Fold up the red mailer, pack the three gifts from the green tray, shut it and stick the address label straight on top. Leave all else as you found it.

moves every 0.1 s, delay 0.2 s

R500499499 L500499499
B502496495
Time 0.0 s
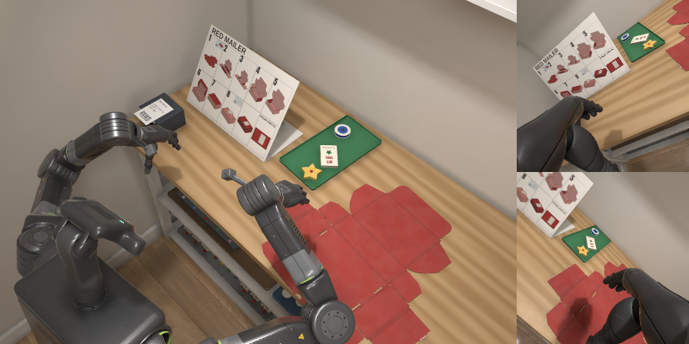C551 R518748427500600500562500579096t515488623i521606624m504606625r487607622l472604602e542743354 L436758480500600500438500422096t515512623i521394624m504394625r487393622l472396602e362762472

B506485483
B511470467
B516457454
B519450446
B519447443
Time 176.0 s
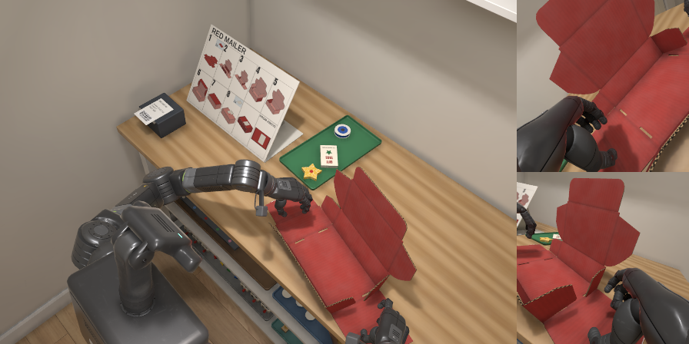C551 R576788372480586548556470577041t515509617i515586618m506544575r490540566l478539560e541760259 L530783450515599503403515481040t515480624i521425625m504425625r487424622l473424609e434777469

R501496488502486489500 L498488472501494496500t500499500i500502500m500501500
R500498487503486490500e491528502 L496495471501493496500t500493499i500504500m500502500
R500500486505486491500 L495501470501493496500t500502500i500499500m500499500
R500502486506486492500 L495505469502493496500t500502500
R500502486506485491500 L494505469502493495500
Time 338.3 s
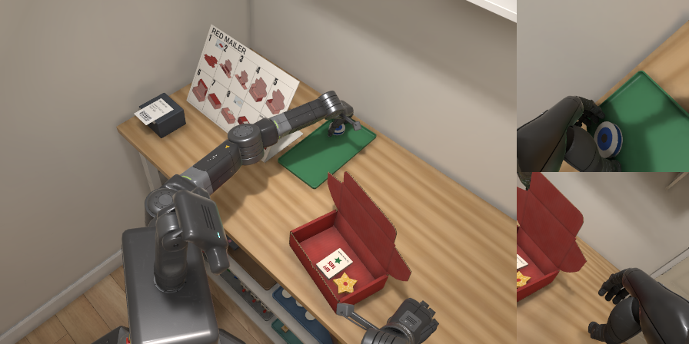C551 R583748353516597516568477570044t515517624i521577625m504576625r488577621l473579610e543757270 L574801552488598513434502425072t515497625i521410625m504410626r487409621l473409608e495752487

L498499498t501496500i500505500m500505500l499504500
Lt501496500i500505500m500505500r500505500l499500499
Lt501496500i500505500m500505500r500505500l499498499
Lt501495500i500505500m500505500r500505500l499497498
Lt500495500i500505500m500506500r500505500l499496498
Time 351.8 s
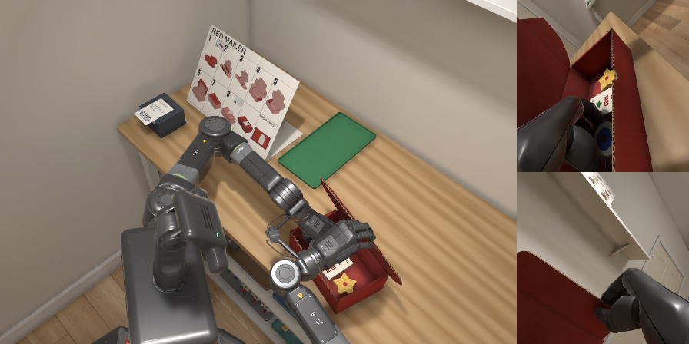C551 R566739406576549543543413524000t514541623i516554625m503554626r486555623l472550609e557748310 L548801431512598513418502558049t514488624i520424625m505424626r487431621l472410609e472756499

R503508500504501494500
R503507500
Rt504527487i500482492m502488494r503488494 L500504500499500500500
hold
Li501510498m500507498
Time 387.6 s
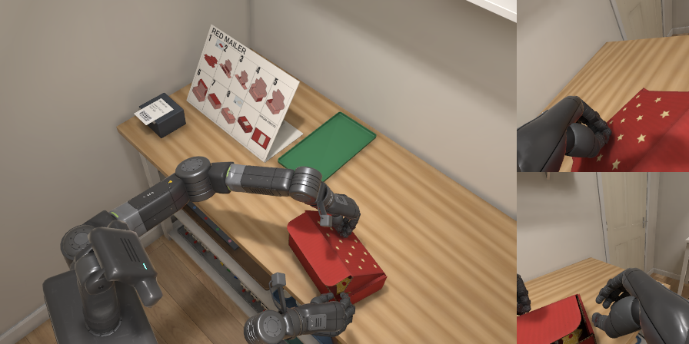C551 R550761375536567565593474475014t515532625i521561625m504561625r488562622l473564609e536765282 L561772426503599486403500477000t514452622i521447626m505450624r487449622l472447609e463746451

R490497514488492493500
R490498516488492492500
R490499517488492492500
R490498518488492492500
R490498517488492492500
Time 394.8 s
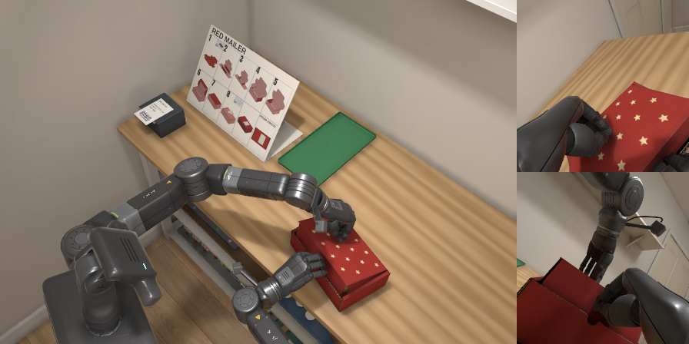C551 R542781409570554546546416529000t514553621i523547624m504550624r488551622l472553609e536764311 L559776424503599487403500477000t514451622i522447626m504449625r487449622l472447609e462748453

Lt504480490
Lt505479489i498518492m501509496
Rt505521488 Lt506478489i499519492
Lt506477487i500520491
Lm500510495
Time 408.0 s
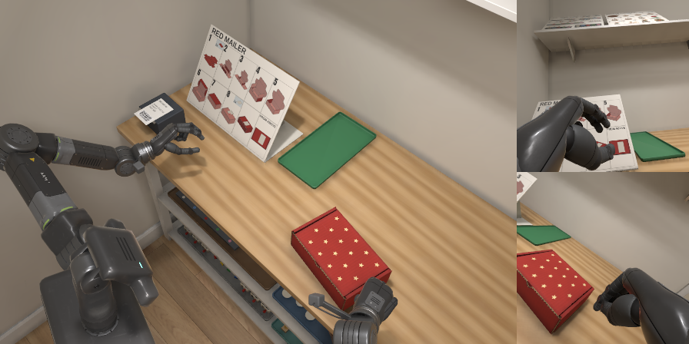C551 R567759374507594533559469574000t514556619i521547624m504551625r488551622l472553609e531730263 L454765503588544517474576440026t515473624i524433626m506433625r490460566l479461559e351717453

L459510521504486498500
L460511520505486498500
L460512521506486499500
L461513522507486499500
L463512522508486500500
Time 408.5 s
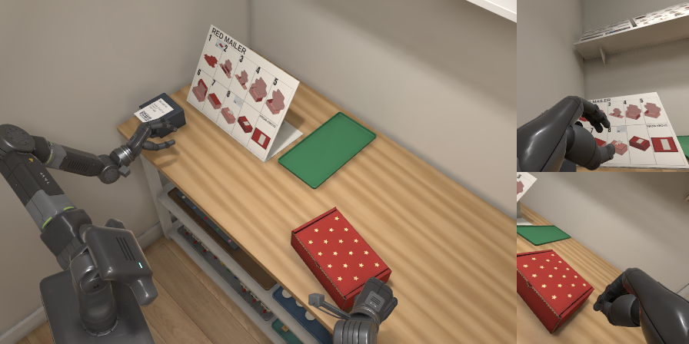C551 R567759374507594533559469574000t514556619i521547624m504551625r488551622l472553609e531730263 L432771515583537541493581442026t515473624i524433626m506433625r490460566l479461559e350717452

L465513521510487501500
L468513520511488502500
L471514520512489503500
L473513520512490503500
L476513518513491504500
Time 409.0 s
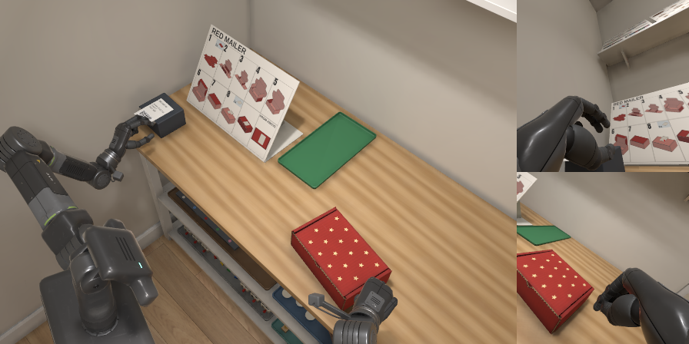C551 R567759374507594533559469574000t514556619i521547624m504551625r488551622l472553609e531730263 L415777527572530563503589454026t515473624i524433626m506433625r490460566l479461559e352723456

L478512516513492505500
L480511516514493506500
L481510515514494507500
L486508512512495507500
L490506508510497506500
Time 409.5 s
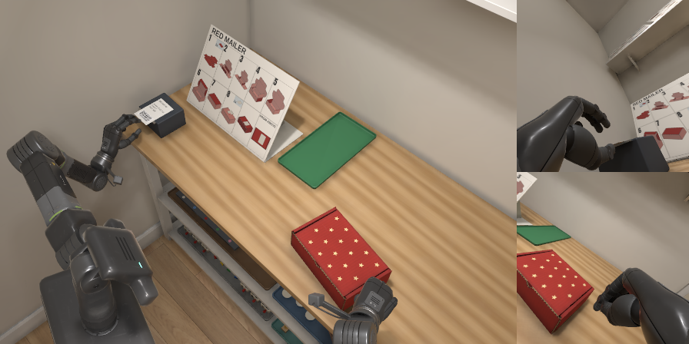C551 R567759374507594533559469574000t514556619i521547624m504551625r488551622l472553609e531730263 L401784538559517579501598479026t515473624i524433626m506433625r490460566l479461559e359736463

L494503504506498504500
hold
hold
L500498499
hold
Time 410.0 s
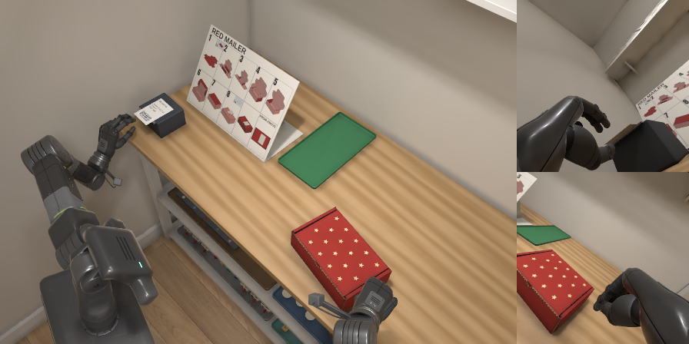C551 R567759374507594533559469574000t514556619i521547624m504551625r488551622l472553609e531730263 L397787542555511583494599491026t515473624i524433626m506433625r490460566l479461559e362740465

hold
hold
L501498499
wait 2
L504498502501500499500t500499500i500503500m500501500
L507499506i500502500
L509500508501500499500t501491498i499506499m500504499r500500499
L509500507501500500500t500498500i500503500m500502500r501500500
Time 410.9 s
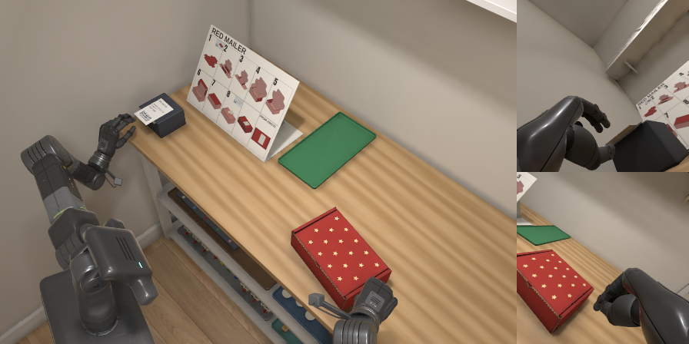C551 R567759374507594533559469574000t514556619i521547624m504551625r488551622l472553609e531730263 L398786542555510583495599491024t515473624i524434626m506433625r490460566l479461559e362741466

L509499507502500500500t500495499i500504499m500502499
L508498507502500499500t501485495i499509497m500507497r500500498l500500498
L508499507t499500500i500501500m500501500r499500500l500500501
L508499506501500499500t500493498i499504499m500504499r500500499l500500499
L505499504t499509503i501494502m500498502r500500501l500500501
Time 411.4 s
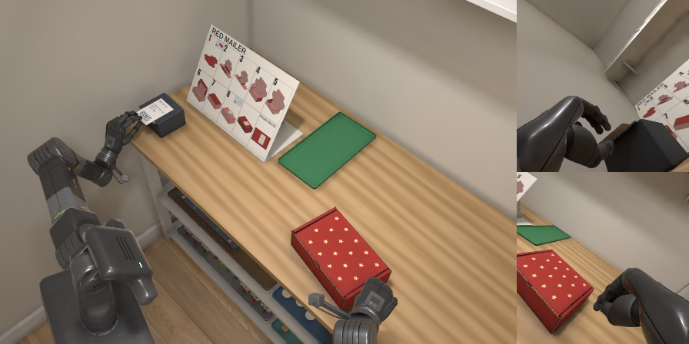C551 R567759374507594533559469574000t514556619i521547624m504551625r488551622l472553609e531730263 L402787547555508583496600494006t516461622i523443624m506439623r490460565l479461558e365745467

Lr500500501
hold
hold
Lt500495501i500506500m500504501
Lt500495500i500506500m500504500
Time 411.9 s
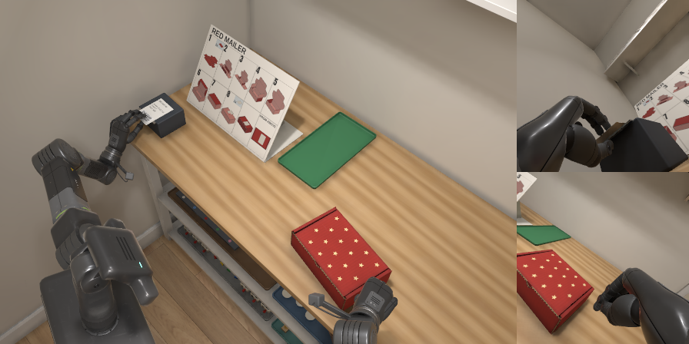C551 R567759374507594533559469574000t514556619i521547624m504551625r488551622l472553609e531730263 L404787549555507583497600494016t515469624i524438626m506438625r490460566l478461559e366746467

Lt500494500i500506500m500505500
Lt500494500i500506500m500506500
Lt500495500i500506500
Lt500495500i500503500m500505500
Lt500498499i499504499m500501499
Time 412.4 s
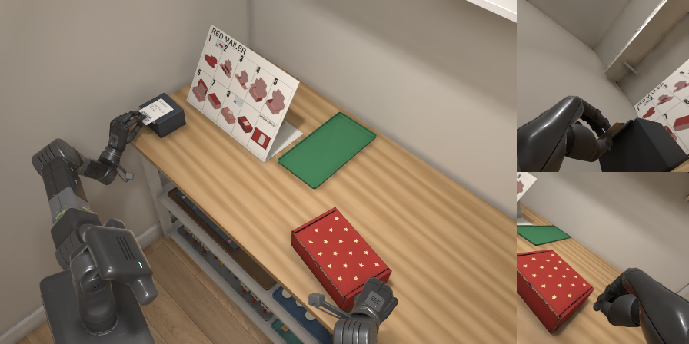C551 R567759374507594533559469574000t514556619i521547624m504551625r488551622l472553609e531730263 L404787549555507583497600494001t515461625i524445627m506445626r490460566l478461559e366746467

Lt501494497i498505497m500503497r500500499l501500499
Lt501489495i498508496m500505496r500500497l501500497
Lt501488495i498509496m500507496
Lm499506497r500500497
Lr500500497l501499498
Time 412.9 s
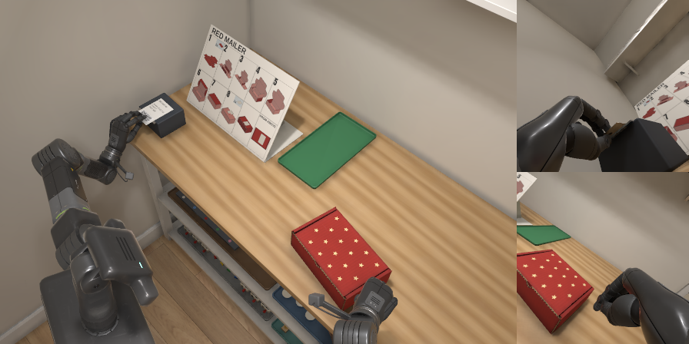C551 R567759374507594533559469574000t514556619i521547624m504551625r488551622l472553609e531730263 L404787549555507583497600494000t515458623i524446626m506446625r490460564l479461557e366746467

L500498498500500501500l501499498
L500496498r500500497l500500498
L499494498499500502500r500500497l500500498
L499492497498500502500
L498491497498500502500m500505498r500499497l500499498
L498491497498500502500
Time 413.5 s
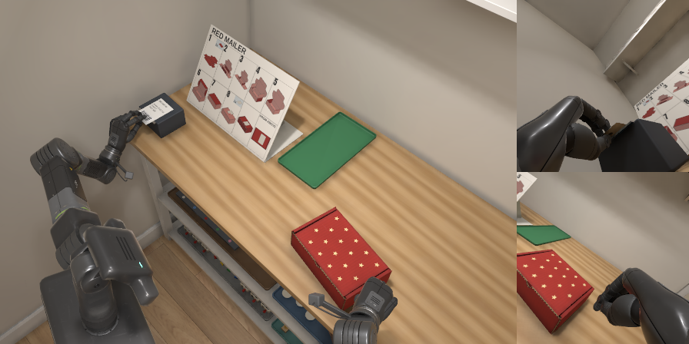C551 R567759374507594533559469574000t514556619i521547624m504551625r488551622l472553609e531730263 L404786549555509583495600493000t515458623i524447625m506446624r490460559l479460554e364744467

L498492497498500503500
L498492498498500502500i498507497m500506497r500499499l500499499
L498492498498500502500
L499492498
L499492498499501501500r500498499
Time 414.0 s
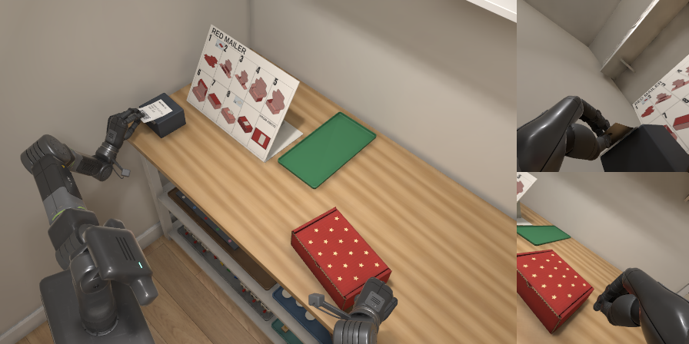C551 R567759374507594533559469574000t514556619i521547624m504551625r488551622l472553609e531730263 L403783548554514583491599489000t515458623i524448625m506446625r490459557l478459552e361738465

L499493497499501501500
L499493497499500502500
L499493497e493494494
L499492498499500501500
L499493498499500501500
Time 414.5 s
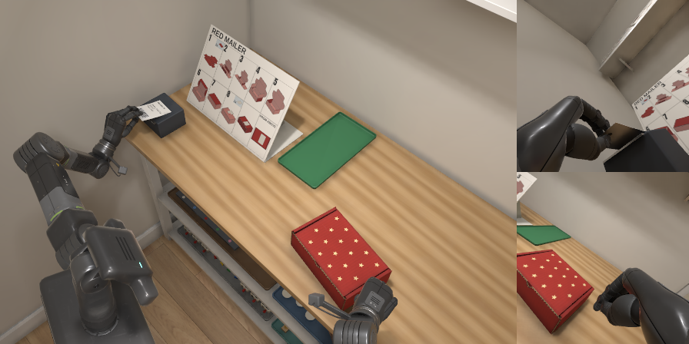C551 R567759374507594533559469574000t514556619i521547624m504551625r488551622l472553609e531730263 L403780547554517583488598487000t515458623i524448625m506446625r490457556l478458551e358735463

L498492498499500501500
L498493497499500501500
hold
hold
hold
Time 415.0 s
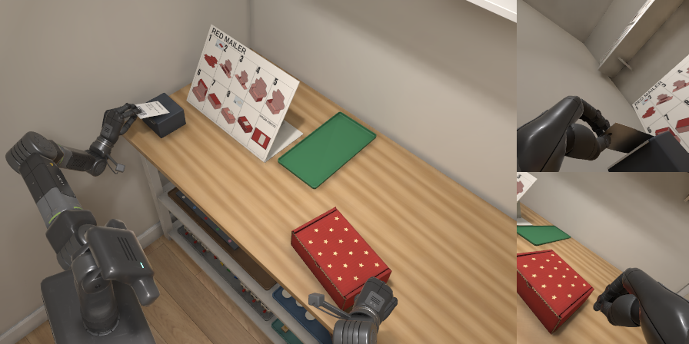C551 R567759374507594533559469574000t514556619i521547624m504551625r488551622l472553609e532730263 L402777546553520582486598485000t515458623i524448625m506446625r490457556l478458551e356732461

L500495499
L500490499
L500484499
L501481498
L506480493
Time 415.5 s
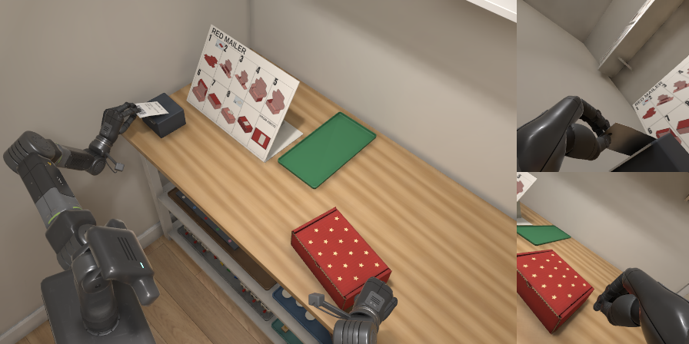C551 R567759374507594533559469574000t514556619i521547624m504551625r488551622l472553609e532730263 L402774546553520582486598485000t515458623i524448625m506446625r490457556l478458551e355730459

L512478488
L520477482500501500500
L527477478
L533483474
L535490473500501500500
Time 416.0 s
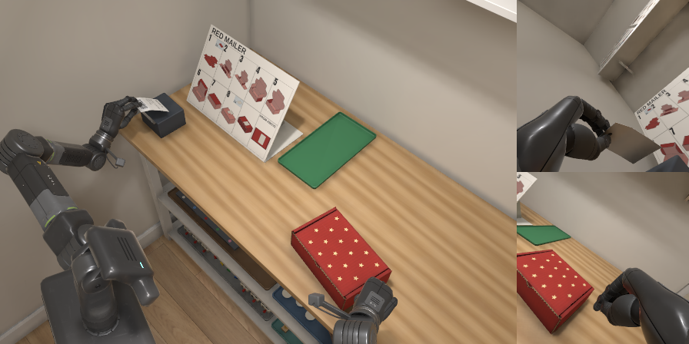C551 R567759374507594533559469574000t514556619i521547624m504551625r488551622l472553609e532730263 L408764541554520582486598485000t515458623i524448625m506446625r490457556l478458551e350723454

L537494473500502500500
L537494473
L538494473
L538493472501501500500
L537494472501502500500
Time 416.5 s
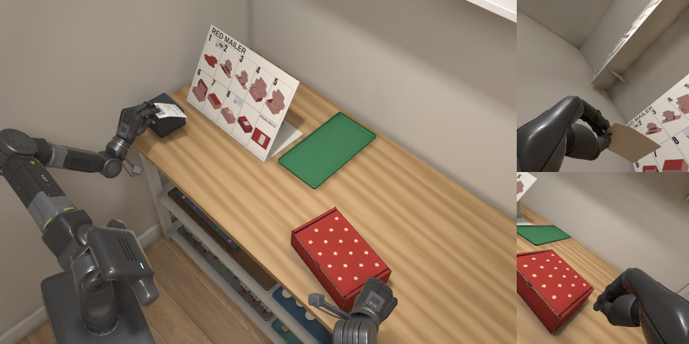C551 R567759374507594533559469574000t514556619i521547624m504551625r488551622l472553609e532730263 L425760529555520581486598485000t515458623i524448625m506446625r490457556l478458551e350722453

L536495472
L537496472t502489496i498506498
L538496471500502500500
L537497472
L536498472
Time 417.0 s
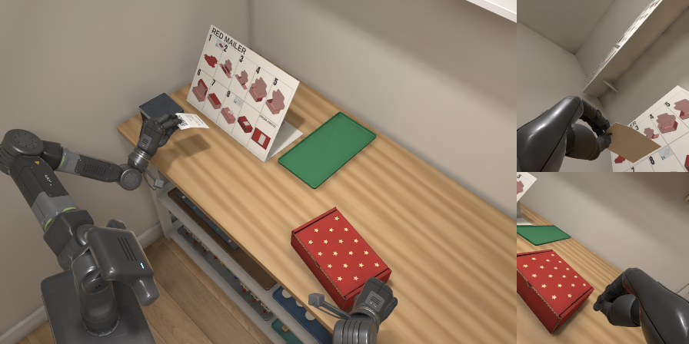C551 R567759374507594533559469574000t514556619i521547624m504551625r488551622l472553609e532730263 L446758513556520580485598486000t515458623i524447625m506446625r490457556l478458551e354728458

L536498472500501500500
L536498471500502500500
L537498471500502500500
L537498471500502500500
L536498471
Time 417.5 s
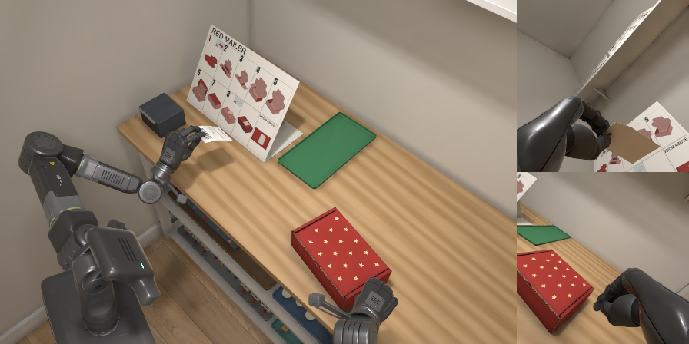C551 R567759374507594533559469574000t514556619i521547624m504551625r488551622l472553609e532730263 L465757498558520579485598486000t515458623i524447625m506446625r490457556l478458551e364740466

L536498471500502500500
L537498471e539527512
L536498471
L536498471501502499500
L535500471
